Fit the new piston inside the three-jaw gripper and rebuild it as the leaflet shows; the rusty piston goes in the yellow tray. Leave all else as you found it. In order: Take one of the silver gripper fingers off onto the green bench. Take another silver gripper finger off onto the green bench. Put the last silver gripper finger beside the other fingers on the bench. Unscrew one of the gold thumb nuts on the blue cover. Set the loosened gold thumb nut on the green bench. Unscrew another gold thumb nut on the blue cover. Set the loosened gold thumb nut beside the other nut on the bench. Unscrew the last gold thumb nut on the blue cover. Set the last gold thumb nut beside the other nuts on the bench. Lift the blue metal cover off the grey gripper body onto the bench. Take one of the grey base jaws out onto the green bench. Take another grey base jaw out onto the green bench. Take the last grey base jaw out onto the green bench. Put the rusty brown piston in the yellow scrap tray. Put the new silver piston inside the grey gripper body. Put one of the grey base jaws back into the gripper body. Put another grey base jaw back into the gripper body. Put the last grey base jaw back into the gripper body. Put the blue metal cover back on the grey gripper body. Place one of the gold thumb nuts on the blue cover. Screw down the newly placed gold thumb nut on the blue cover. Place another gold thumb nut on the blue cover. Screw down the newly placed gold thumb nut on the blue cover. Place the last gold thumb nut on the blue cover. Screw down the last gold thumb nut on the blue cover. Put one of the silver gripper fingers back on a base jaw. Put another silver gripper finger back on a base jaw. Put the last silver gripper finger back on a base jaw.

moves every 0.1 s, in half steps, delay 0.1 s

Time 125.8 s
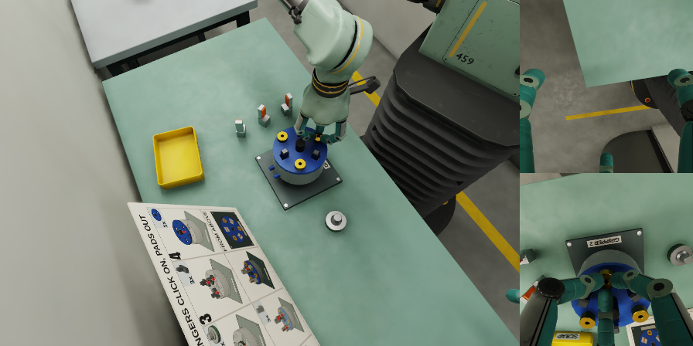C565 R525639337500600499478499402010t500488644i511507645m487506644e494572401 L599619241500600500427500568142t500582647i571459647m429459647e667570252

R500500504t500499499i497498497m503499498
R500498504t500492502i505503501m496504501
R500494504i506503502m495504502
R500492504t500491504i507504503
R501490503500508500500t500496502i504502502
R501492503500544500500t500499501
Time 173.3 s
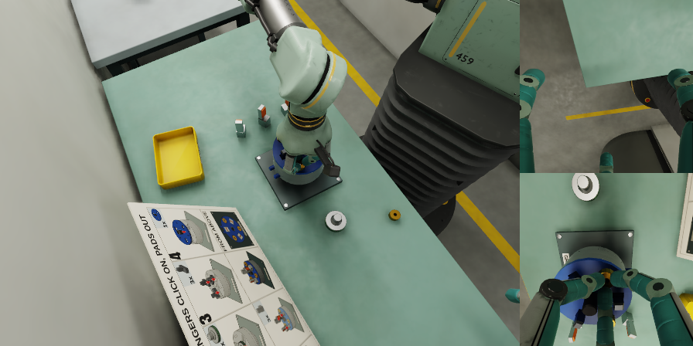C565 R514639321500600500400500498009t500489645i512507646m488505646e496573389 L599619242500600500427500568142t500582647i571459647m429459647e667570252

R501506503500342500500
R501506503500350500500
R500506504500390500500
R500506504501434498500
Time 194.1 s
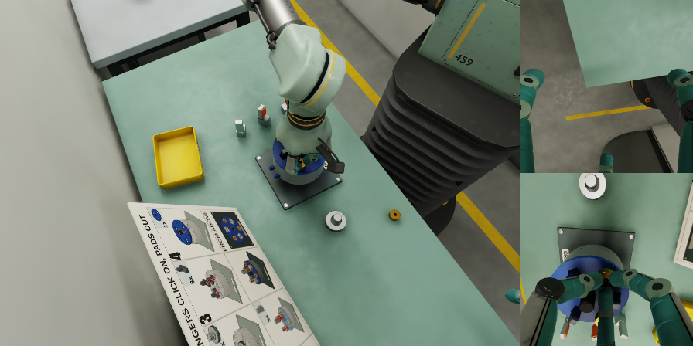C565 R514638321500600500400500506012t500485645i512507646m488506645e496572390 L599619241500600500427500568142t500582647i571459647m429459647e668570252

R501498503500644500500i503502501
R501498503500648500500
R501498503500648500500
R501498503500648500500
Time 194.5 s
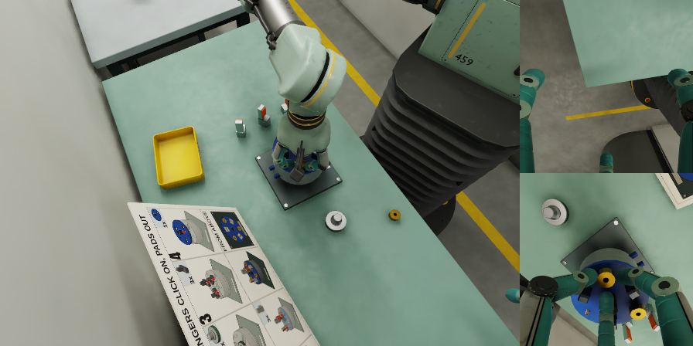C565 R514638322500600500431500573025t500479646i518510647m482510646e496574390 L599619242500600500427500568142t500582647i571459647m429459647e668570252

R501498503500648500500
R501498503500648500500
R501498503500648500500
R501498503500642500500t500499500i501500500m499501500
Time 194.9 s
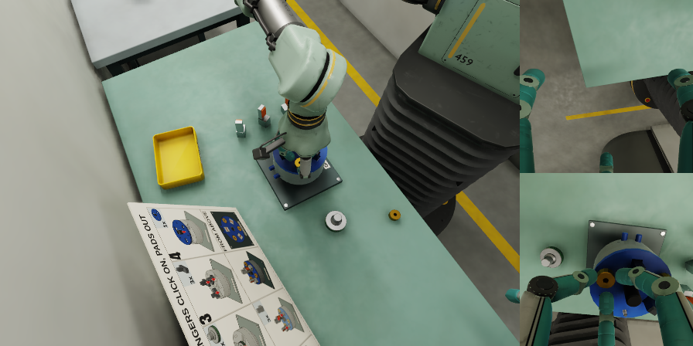C565 R514638322500600500514500599025t500479646i518510647m482510646e495577390 L599619242500600500427500568142t500582647i571459647m429459647e668570252

R501504503500604500500
R501508503500562500500
R501514503
R501514503
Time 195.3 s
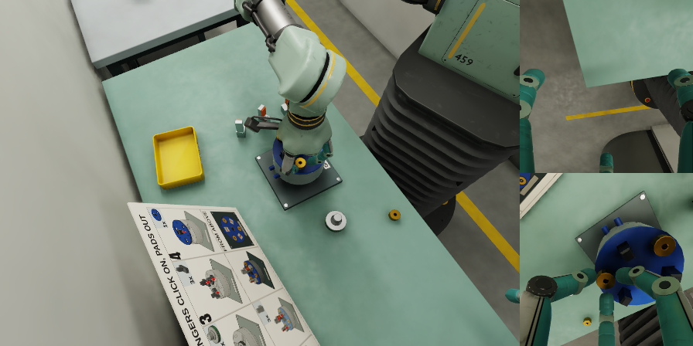C565 R514639322500600500562500579027t500479646i518510647m481511646e494579389 L599619242500600500427500568142t500582647i571459647m429459647e668570252

hold
hold
hold
Rt500503500i496498500m503498500
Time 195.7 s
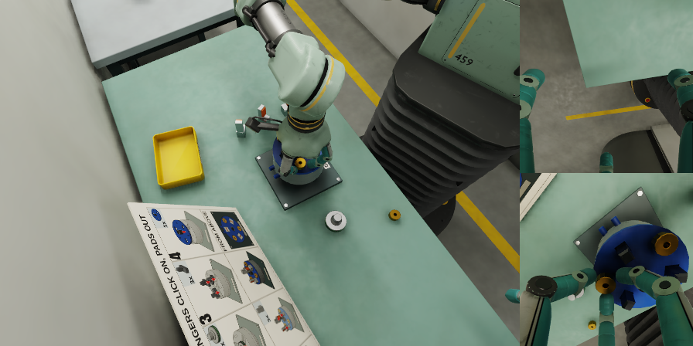C565 R514641322500600500565500576027t500479646i519511647m481511647e494580389 L599619241500600500427500568142t500582647i571459647m429459647e668570252

Rt500504500i495497499m504497500
R501500503t500504500
Ri495497500m502499500
Rt500502499i496498498m504498498
Rt500506497i491495495m509495495
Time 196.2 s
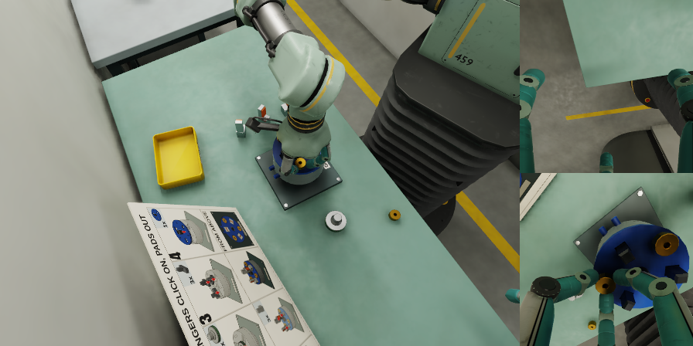C565 R514641322500600500565500576021t500481647i515509647m483510647e494580389 L599619242500600500427500568142t500582647i571459647m429459647e668570252

Rt500510495i487493492m514492492
Rt500510495
hold
R501496503500498500500
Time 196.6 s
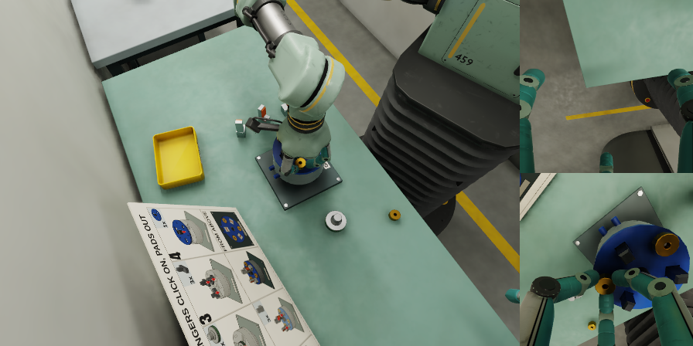C565 R514641322500600500565500576018t500482646i514508646m485509646e494581389 L599619241500600500427500568142t500582647i571459647m429459647e668570252

R501496503500488500500t500509496
R502496501500450500500
R502496501500408500500
R501496503500372500500
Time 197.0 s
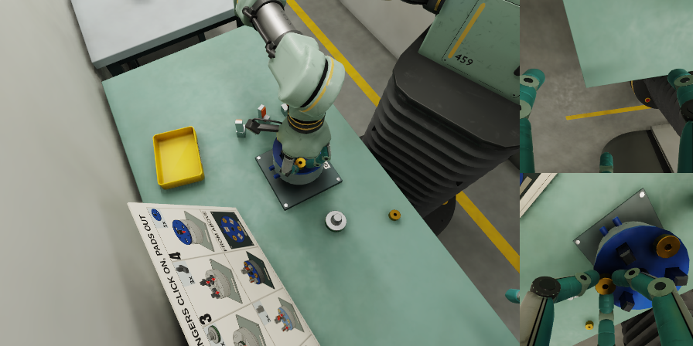C565 R514641322500600500559500581018t500483646i514508646m484509646e494580389 L599619241500600500427500568142t500582647i571459647m429459647e668570252

R501496503500356500500
R501496503500350500500
R501496503500352500500
R501494503498378499500
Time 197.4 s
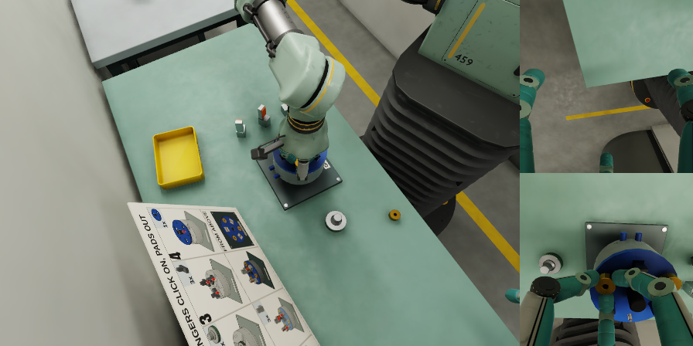C565 R514641322500600500492500600018t500482646i514508646m485509646e495577389 L599619241500600500427500568142t500582647i571459647m429459647e668570252

R501492503498406499500
R501490503498430499500
R501488503500444500500
R501490503500462500500
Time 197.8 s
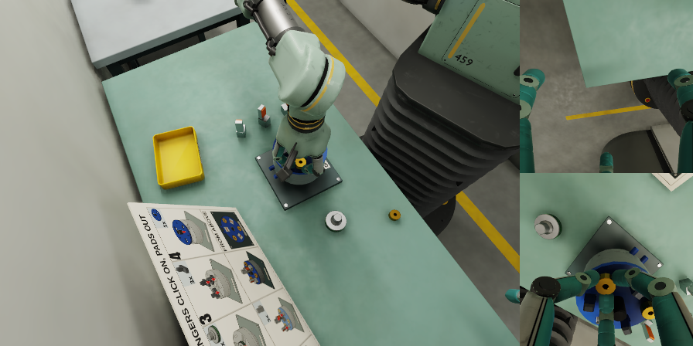C565 R514640321500600500438500578018t500483646i514508646m485509646e495575389 L599619241500600500427500568142t500582647i571459647m429459647e668570252

hold
hold
hold
hold
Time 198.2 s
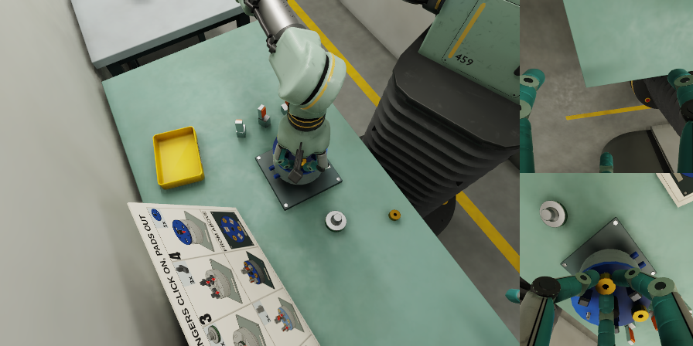C565 R514639321500600500426500567018t500483646i514508646m485509646e496574390 L599619241500600500427500568142t500582647i571459647m429459647e668570252

hold
R501484503
R503470503500504500500
R520456499500520500500
R542452497500544500500
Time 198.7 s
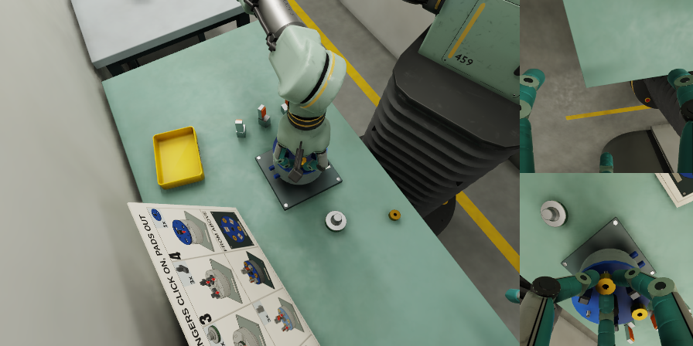C565 R514638322500600500426500567018t500483646i514508646m485509646e496573390 L599619241500600500427500568142t500582647i571459647m429459647e668570252

R574474490500572500500
R601502487500594500500
R615532483500608500500
R620550483500616500500
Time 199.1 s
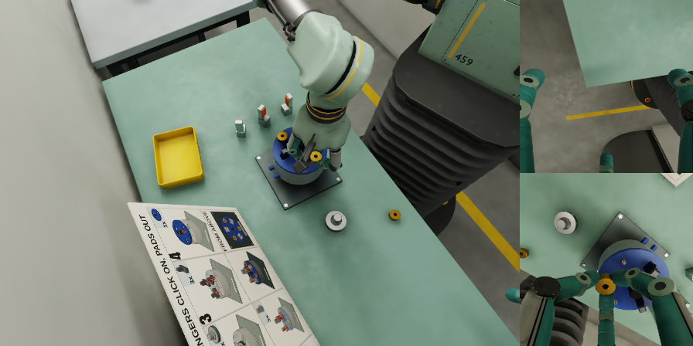C565 R523633320500600500450500587018t500483646i514508646m485509646e498571386 L599619242500600500427500568142t500582647i571459647m429459647e668570252

R618562482500618500500
R614570485500620500500
R612576487500620500500
R606584486498620499500
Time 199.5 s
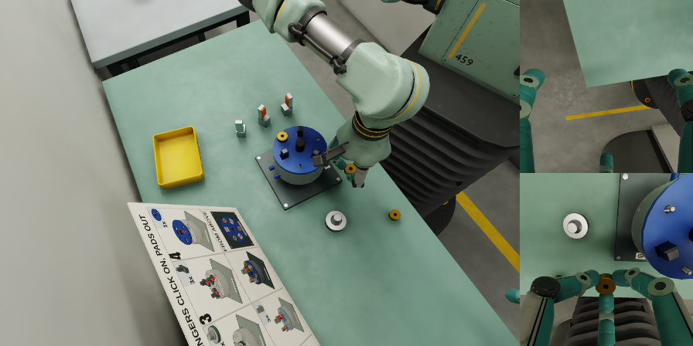C565 R541642317500600500510500599018t500483646i514508646m485509646e500578374 L599619241500600500427500568142t500582647i571459647m429459647e667570252

R596590489498618499500
R583596490498614499500
R560590495498598499500
R537578497498576499500
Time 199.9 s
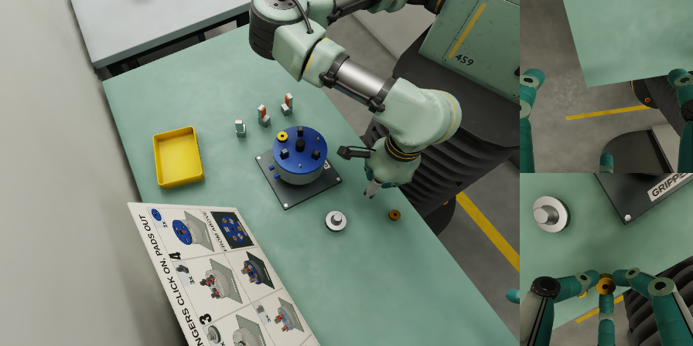C565 R557656315499600500567500574018t500483646i514508646m485509646e505591361 L599619241500600500427500568142t500582647i571459647m429459647e668570252

R519560501498548499500
R508544501
hold
R501512503i487495494m512492494
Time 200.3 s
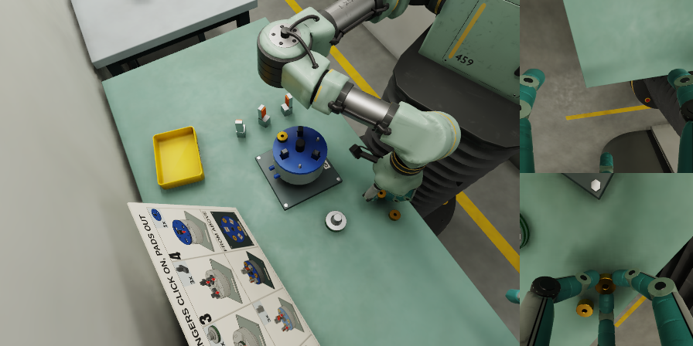C565 R561668314500600500588500548018t500483646i514508646m485509646e507602357 L599619241500600500427500568142t500582647i571459647m429459647e667570252

hold
hold
hold
R501498503t500505498i494497497m507496497
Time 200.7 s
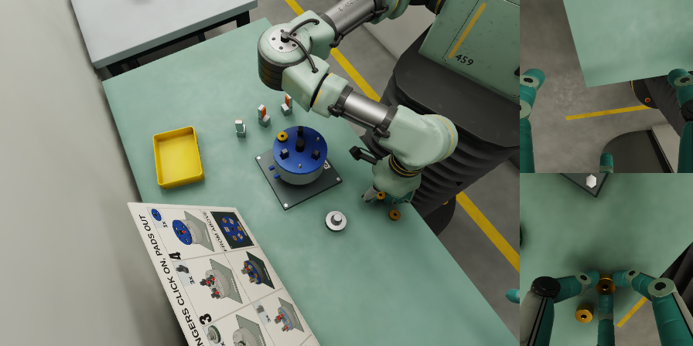C565 R562669314500600500588500547018t500483646i514508646m484509646e507603357 L599619241500600500427500568142t500582647i571459647m429459647e667570252

Rt500499500i500499500m501500500
Rt500498500i501501500m499501500
Rt500497500i502501500m498501500
Rt500497500i503502500m497502500
hold
Ri504502500
Rt500499500i503502500m499501500
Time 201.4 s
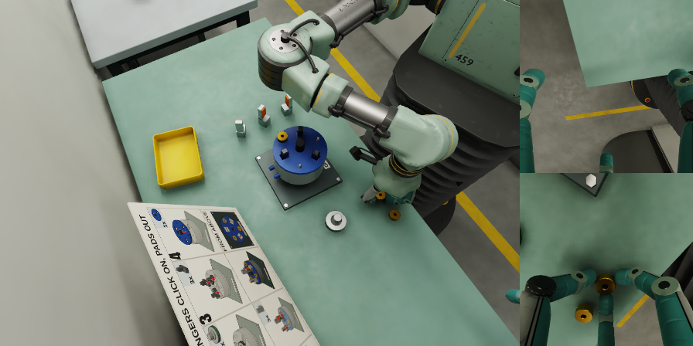C565 R562669314500600500588500547027t500478646i518510646m481511647e507603357 L599619241500600500427500568142t500582647i571459647m429459647e667570252

Rt500499500m499501500
hold
R499488502t500499500i501501500
R499474502
R496452505500512500500i499499499m502499499
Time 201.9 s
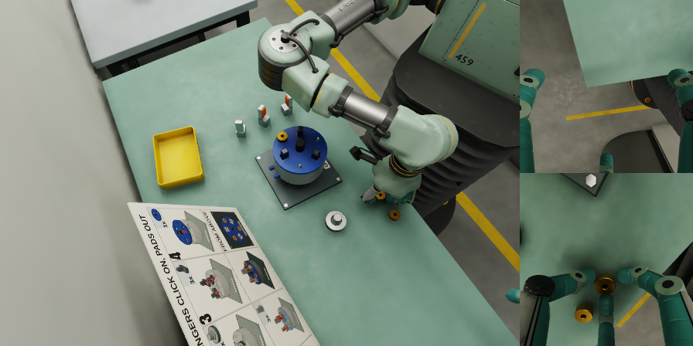C565 R562669314500600500588500547031t500477646i520512646m480512647e507602357 L599619241500600500427500568142t500582647i571459647m429459647e667570252

R493426508500530500500t500505498i493496497m507496497
R478402513500554500500t500499500i499500500m501500500
R457388522500578500500t500504499i495497498m505497498
R434386533501594498500t500507498i491495496m510494496
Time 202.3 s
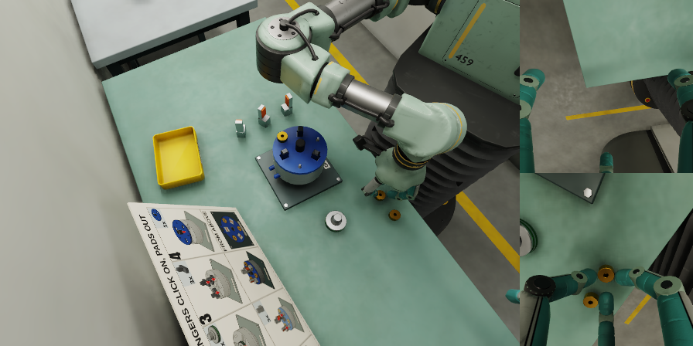C565 R560658315500600500595501531025t500478645i517510645m483510645e505595360 L599619241500600500427500568142t500582647i571459647m429459647e667570252

R415390543501604498500t500511496i487492494m514492493
R401400548500608500500t500497501i503502502m497502502
R390410553500608500500t500500501i501500502m499501502
R385422555500608500500t500494503i509505505m490506505
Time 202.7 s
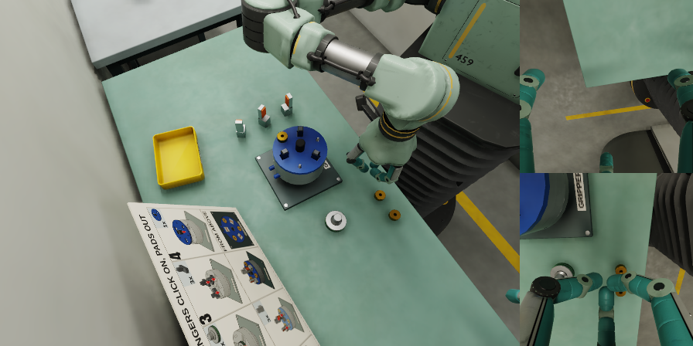C565 R549643319500600500599500483006t500486643i509505641m493504641e500590369 L599619241500600500427500568142t500582647i571459647m429459647e667570252

R380430557500608500500t500498502
R375442560500608500500
R371452560500608500500
R370472562502608501500
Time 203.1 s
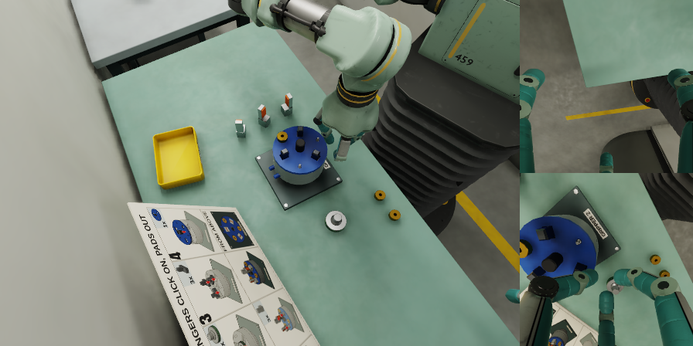C565 R530631328500600499573499431023t500480646i517509646m484510646e494585387 L599619241500600500427500568142t500582647i571459647m429459647e668570252

R372496561502608501500
R393526552502596501500
R426554536500574500500
R460564521500548500500
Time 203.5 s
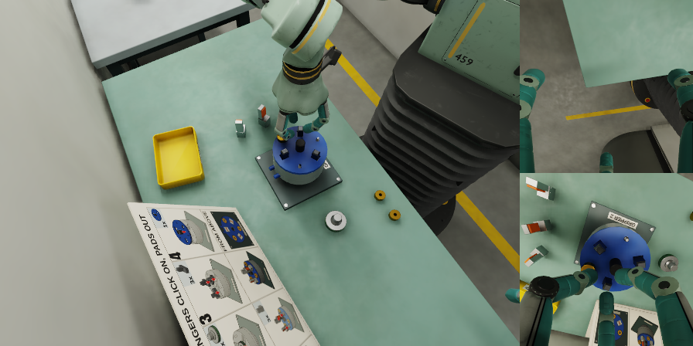C565 R510629337500600500523500403024t500480647i517510646m483510646e490586402 L599619242500600500427500568142t500582647i571459647m429459647e668570252

R484560509
R496544505
R501524503499504502500
hold
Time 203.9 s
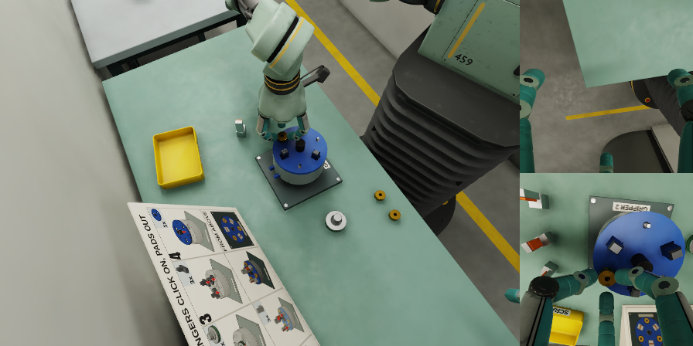C565 R505639339501600500503500400024t500480647i517510646m483510646e489594406 L598619242500600500427500568142t500582647i571459647m429459647e668570252

hold
hold
hold
Rt500505500i497498500m503498500
hold
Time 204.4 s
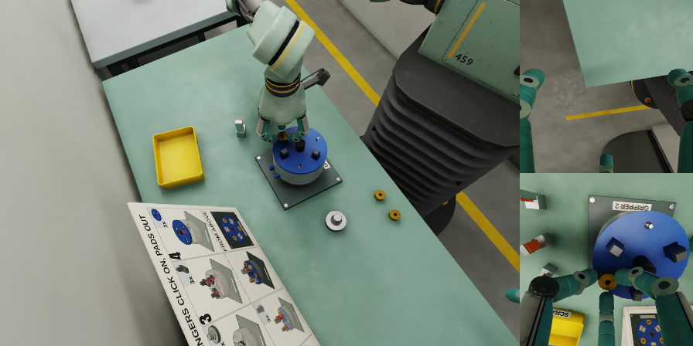C565 R505640339500600499501499400024t500480647i517510646m483510646e489594407 L599619242500600500427500568142t500582647i571459647m429459647e667570252

R502502501t500505500i497498500m503498500
Rt500504500i501501500m504498500
Rt500502499i497499499m503498499
Rt500505497i493496497m506496497
R502500501502474501500
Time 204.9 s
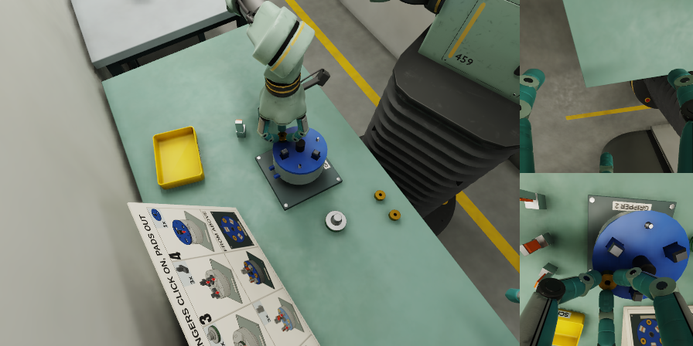C565 R505640339500600499501499400017t500485647i515509646m486508647e489595407 L599619242500600500427500568142t500582647i571459647m429459647e667570252

R502500501502430501500
R501500503500388500500i494497497m505498497
R501500503500362500500m506499497
R501502503500350500500m505499498
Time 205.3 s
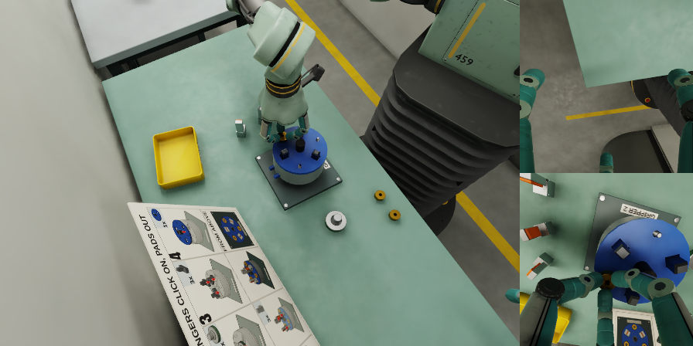C565 R505640339500600500528500404012t500488645i513508645m486506645e489593406 L599619242500600500427500568142t500582647i571459647m429459647e667570252

R501502503500346500500t500502500i495497498m506499498
R501502503500344500500t500503499i494496497m508498497
R501502503500344500500t500504498
R501502503502344501500t500505498i492494496m510497496
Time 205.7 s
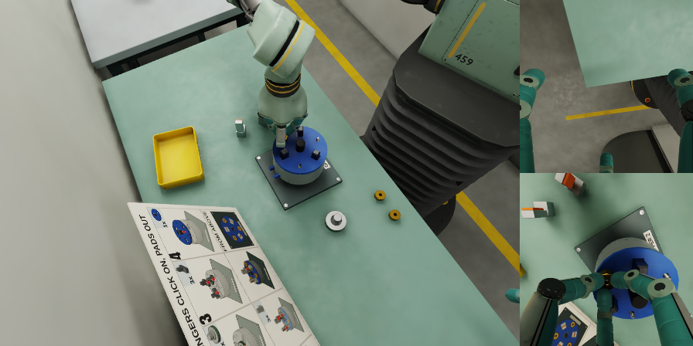C565 R505640339500600500588500453011t500489645i512508645m486505645e489589407 L599619242500600500427500568142t500582647i571459647m429459647e667570252

R503502503502344501500t500505498i491494495m511496495
R503502503502344501500t500506497i490493494m512496494
R503502503500346500500i489493494m513495494
R502502505501346498500t500507496i488492493m514495493
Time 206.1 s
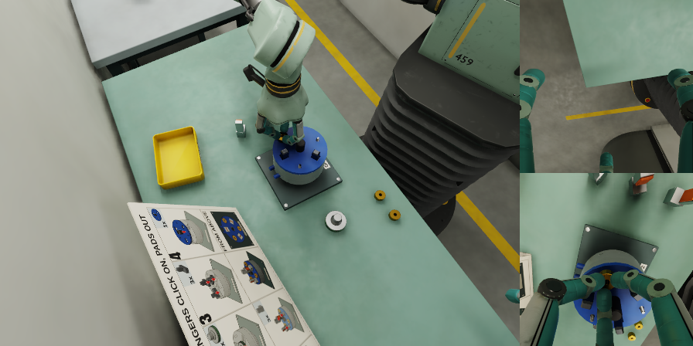C565 R505640339500600500594501534010t500489644i511508645m486505645e490585408 L599619241500600500427500568142t500582647i571459647m429459647e667570252

R500502504501344498500t500508496i487492492m515495492
R500504504502344501500
R500504504500344500500
R500502504500344500500
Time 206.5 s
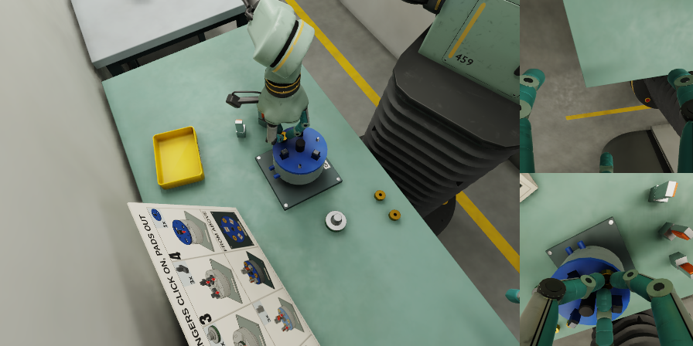C565 R505640339500600500539500592010t500489644i511507645m486505645e491582408 L599619241500600500427500568142t500582647i571459647m429459647e667570252

R500502504500344500500
R500502504502344501500
R500504504502344501500
R500504504502344501500
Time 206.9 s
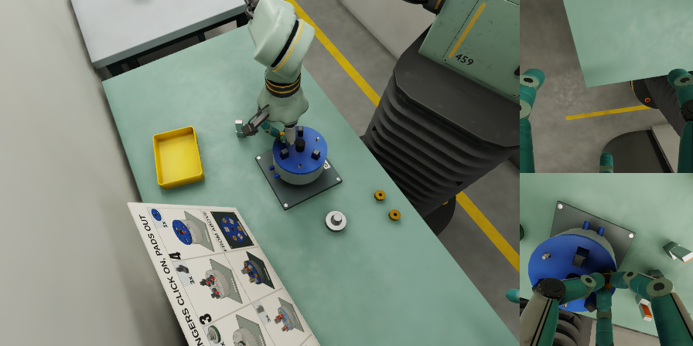C565 R505640339500600500450500586010t500489644i512507645m486505645e492578408 L599619241500600500427500568142t500582647i571459647m429459647e667570252

R500504504500346500500
R500504504500346500500
R500504504500344500500
R500504504502344501500
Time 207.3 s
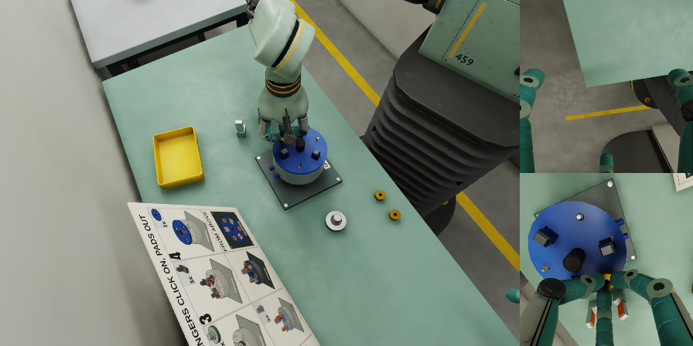C565 R505640339500600499405500532010t500489644i512507645m486505645e492576408 L599619241500600500427500568142t500582647i571459647m429459647e667570252

R500504504502344501500
R500504504502344501500
R500504504500344500500
R499504504500370500500
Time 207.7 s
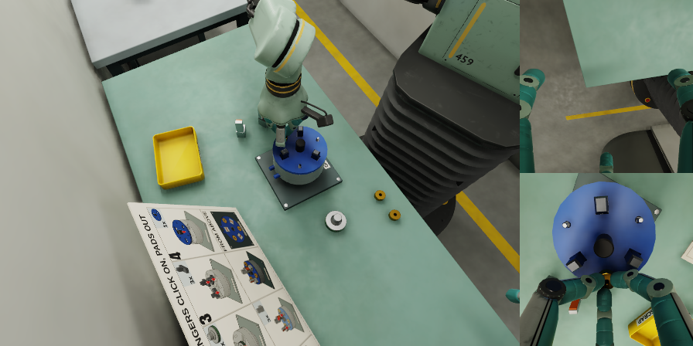C565 R505639339500600500412500452010t500489644i512507645m487505645e493574408 L599619241500600500427500568142t500582647i571459647m429459647e667570252

R499504504500414500500
hold
hold
hold
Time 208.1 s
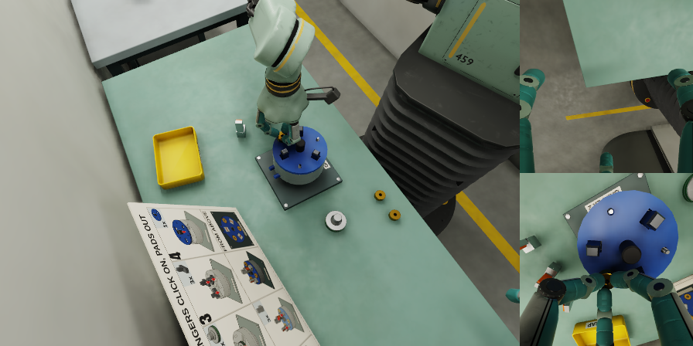C565 R505639339500600500451500413010t500489644i512507645m487505645e493573408 L599619242500600500427500568142t500582647i571459647m429459647e667570252

R500504504500496500500
hold
hold
R500498504500514500500t500507496i489493493m513495493
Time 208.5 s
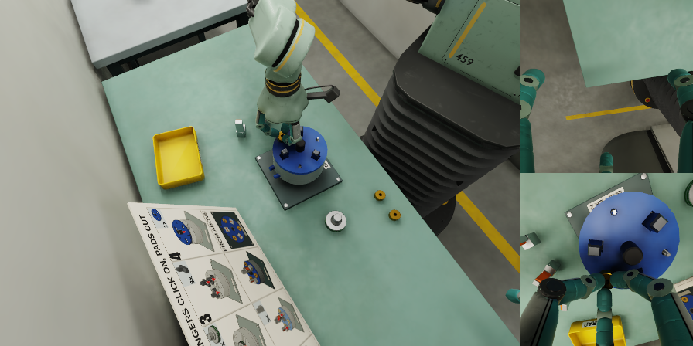C565 R505639339500600500454500411010t500489644i512507645m487505645e493572408 L599619241500600500427500568142t500582647i571459647m429459647e667570252

R499494504500534500500t500500499i495497497m506499497e502492494
R501492503500570500500t500493501i503501500m499503500
R501492503500604500500t500491502i505503501m495505501
R501494503500630500500t500491503i505504502m494505502
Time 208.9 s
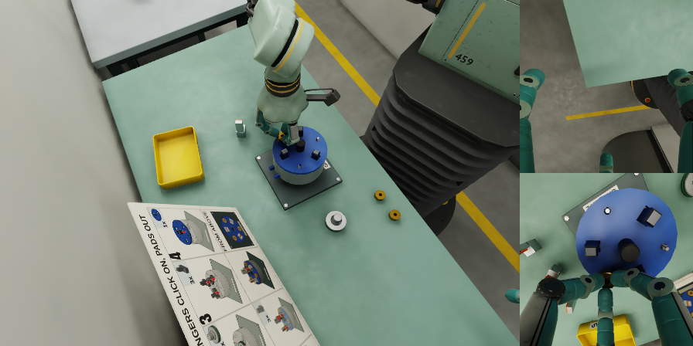C565 R505639339500600500441500419011t500488644i513506645m488506645e493572408 L599619241500600500427500568142t500582647i571459647m429459647e667570252

R501496503500642500500m496503502
R501498503500648500500t500498501i501501501
R501498503500648500500
R502498501500650500500
